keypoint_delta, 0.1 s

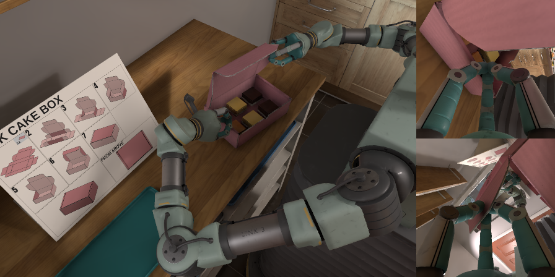R 216 681 888, -83 -2 -55, 54 22 -81, 0, tips 0 -10 146, 5 4 146, -6 4 145. L 62 745 659, 60 50 63, 35 -87 36, 0, tips 0 9 148, 5 1 146, -5 1 146. Base. Camera 1686, 1 78 62, 100 -1 0

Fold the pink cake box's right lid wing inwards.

R506507484494493513492495512t500513493i486491490m514492491 L501507501511473510490527487t500474483i471513475m528512477 B500500500
